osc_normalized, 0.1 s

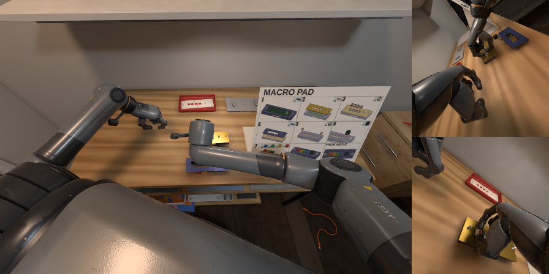R 461 191 21, -1 2 -100, 96 28 0, 2, tips 17 32 108, 25 57 109, 6 44 67, -13 41 60. L 420 383 50, 0 0 -100, -59 81 0, 10, tips 17 -28 107, 26 -65 109, 6 -43 74, -13 -40 66. Head 22 56. Camera 116 27 596, 52 21 -83, 37 -93 0

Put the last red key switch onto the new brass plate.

[0.000, 0.000, 0.000, 0.000, 0.000, 0.000, 0.88, 0.000, -0.008, 0.000, 0.000, 0.007, 0.001, 0.000, 0.000, 0.000, 0.000, 0.000, 0.000, 0.000, 0.000, 0.000, 0.000, 0.000, 0.000, 0.78, 0.000, 0.000, 0.000, 0.000, 0.000, 0.000, 0.000, 0.000, 0.000, 0.000, 0.000, 0.000, 0.000, 0.000]
